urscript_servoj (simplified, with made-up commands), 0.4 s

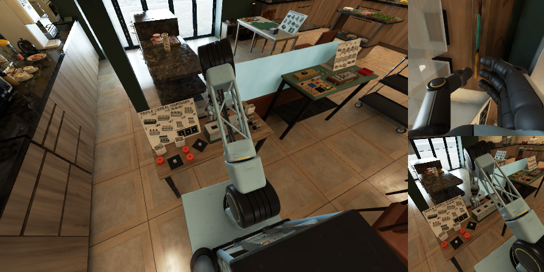R joints -1 52 -16 96 32 29 138, 789 -123 78, 14 2 -99, -98 -12 -14, 14, tips 0 -20 176, 30 17 178, 0 17 178, -30 18 178. Torso joints 555. Base. Camera 11 181 937, 57 -18 -80, -30 -96 0
servoj([-0.0149, 0.9126, -0.2763, 1.6742, 0.5504, 0.4985, 2.4047])
rq_move(232)
set_thumb([0.000, -0.020, 0.176])
set_index([0.030, 0.017, 0.178])
set_middle([0.000, 0.017, 0.178])
set_ring([-0.030, 0.018, 0.178])
set_torso([0.555])
set_base([0.000, 0.000, 0.0000])

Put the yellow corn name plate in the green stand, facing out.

servoj([-0.0172, 0.9663, -0.2751, 1.6425, 0.5562, 0.4951, 2.4096])
rq_move(231)
set_thumb([0.000, -0.019, 0.176])
set_index([0.030, 0.018, 0.178])
set_middle([0.000, 0.018, 0.178])
set_base([0.000, 0.000, 0.0001])
